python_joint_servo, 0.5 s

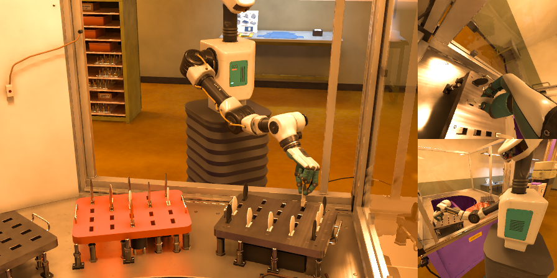R joints 53 -12 55 -7 -66 -27, 711 -115 162, 18 -24 -95, 87 49 4, 2, tips 15 38 124, 23 54 126, 7 55 125, -11 43 56, -22 42 51. Torso joints 460. Base. Camera 1881 -1033 879, -84 41 -35, 44 90 0
arm.servo_j([0.932, -0.217, 0.967, -0.126, -1.160, -0.477])
arm.gripper.move(0.002)
arm.move_thumb(0.015, 0.038, 0.124)
arm.move_index(0.023, 0.054, 0.126)
arm.move_middle(0.007, 0.055, 0.125)
arm.move_ring(-0.011, 0.043, 0.056)
arm.move_little(-0.022, 0.042, 0.051)
torso.move(0.460)
base.move(0.000, 0.000, 0.000)

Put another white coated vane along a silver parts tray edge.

arm.servo_j([0.905, -0.230, 0.982, -0.177, -1.124, -0.477])
arm.gripper.move(0.000)
arm.move_thumb(0.017, 0.051, 0.119)
arm.move_index(0.023, 0.047, 0.122)
arm.move_middle(0.006, 0.049, 0.123)
arm.move_ring(-0.011, 0.043, 0.055)
arm.move_little(-0.021, 0.042, 0.051)
